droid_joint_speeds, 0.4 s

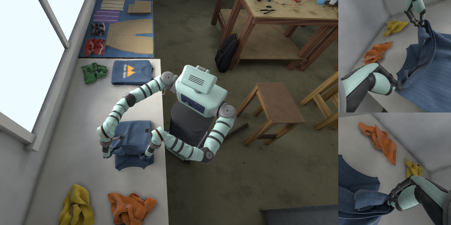R joints 94 44 -43 54 98 -103 33, 716 -220 918, -19 -15 -97, 90 37 -24, 0, tips 12 32 104, 18 44 105, 4 41 104. L joints 96 27 -51 87 103 -125 127, 567 -41 916, -24 -19 -95, -95 -14 27, 0, tips 9 -44 101, 16 -29 100, 2 -47 106. Torso joints 131. Base. Camera 820 209 1932, -46 -26 -85, -58 81 6

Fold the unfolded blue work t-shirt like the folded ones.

[-0.02, -0.18, -0.08, -0.17, -0.18, 0.14, 0.00, 1.00, 0.000, 0.000, 0.000, 0.000, 0.000, 0.000, 0.000, 0.000, 0.000, -0.21, 0.01, 0.07, -0.07, -0.18, 0.20, -0.26, 1.00, 0.000, 0.000, 0.000, 0.000, 0.000, 0.000, 0.000, 0.000, 0.000, 0.000, 0.000, 0.000, 0.000]
